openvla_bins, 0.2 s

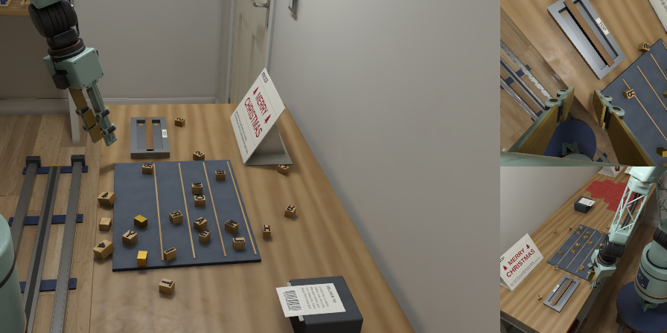R -403 -88 1559, 21 81 54, 80 18 -57, 45. Base. Camera 820, 7 -86 -51

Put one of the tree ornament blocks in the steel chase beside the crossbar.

128 128 128 128 128 128 65 123 124 128
